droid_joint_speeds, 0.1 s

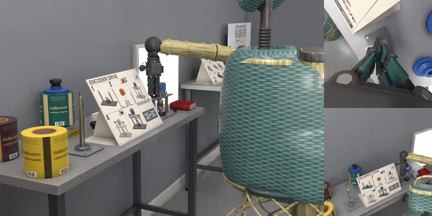R joints 134 80 58 114 101 97 -5, 591 -502 145, 0 1 -100, 62 -79 0, 3. Torso joints 571. Camera 16 1579 519, 24 -95 -21, -97 -25 0

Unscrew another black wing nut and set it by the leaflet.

[-0.02, -0.01, 0.01, 0.00, 0.01, 0.00, -1.91, 1.00, 0.000]
